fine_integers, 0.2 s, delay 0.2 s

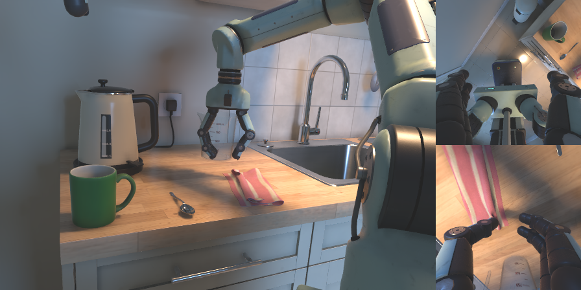R 435 -640 76, 0 0 -100, 97 25 0, 39, tips 0 -32 176, 15 30 178, -15 30 178. L 449 -42 356, 0 0 -100, 0 -100 0, 152, tips 0 92 177, 15 -91 178, -15 -91 178. Camera 160 179 290, 33 -92 -23, -93 -35 6
43466,-64010,7636,-19230,-24813,5,3915,0,-3154,17645,1517,3005,17785,-1517,3017,17804,44873,-4236,35559,-31410,1,12,15230,0,9205,17655,1517,-9064,17799,-1517,-9064,17799

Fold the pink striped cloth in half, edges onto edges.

37818,-58694,6735,-16401,-26796,33,4021,0,-3137,17671,1517,3100,17757,-1517,2999,17790,44817,-4197,35582,-31416,2,1,15230,0,9206,17655,1517,-9064,17799,-1517,-9064,17799
